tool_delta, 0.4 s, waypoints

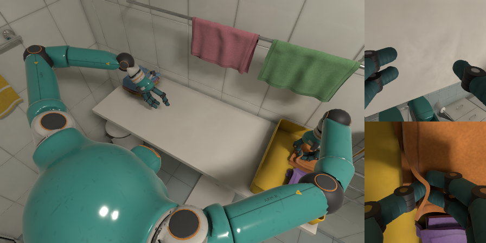R 473 765 410, -2 100 2, 83 3 -56, 0, tips 0 -7 144, 12 9 146, -12 9 145. L -112 691 634, 53 83 -19, 70 -55 -45, 59, tips 0 39 145, 12 -38 147, -12 -37 147. Base. Camera 1667, -2 79 61, 100 2 0

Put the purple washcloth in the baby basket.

R501498503t500506498i500494497m500494498 L500501500500500500499t500500500i500500500m500500500 B500500500
